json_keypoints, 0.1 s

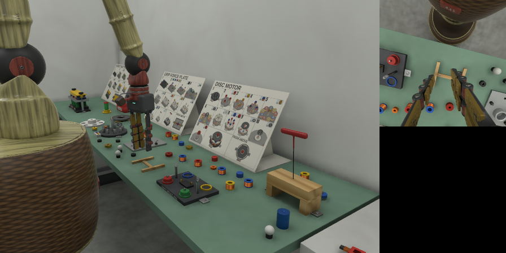R 373 49 96, 1 -2 -100, -41 91 -2, 39. Base. Camera 98 -934 449, 40 87 -28, 91 -42 -1
{"arm": {"points": [371.9, 51.0, 216.4, 385.4, 22.2, 96.9, 361.0, 75.8, 95.8]}, "base": [0.0, 0.0, 0.000]}

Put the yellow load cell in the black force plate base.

{"arm": {"points": [358.4, 108.1, 219.9, 374.2, 82.4, 99.9, 343.2, 134.0, 99.9]}}
